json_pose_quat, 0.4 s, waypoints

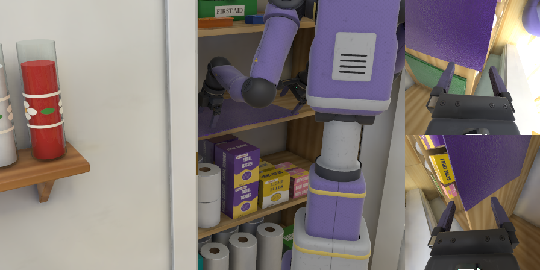R 372 149 934, 43 43 -79, 56 56 61, 68. L 137 391 937, 26 26 -93, -66 -65 -37, 66. Camera -1143 120 1357, 92 20 -34, 22 -98 0
{"right": {"position": [0.372, 0.149, 0.934], "rotation": [0.122, 0.359, 0.876, 0.298], "gripper": 0.068}, "left": {"position": [0.137, 0.391, 0.937], "rotation": [0.175, -0.907, 0.377, -0.072], "gripper": 0.066}}

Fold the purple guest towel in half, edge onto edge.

{"right": {"position": [0.375, 0.141, 0.878], "rotation": [0.123, 0.359, 0.875, 0.300], "gripper": 0.056}, "left": {"position": [0.135, 0.369, 0.884], "rotation": [0.184, -0.905, 0.376, -0.075], "gripper": 0.056}}
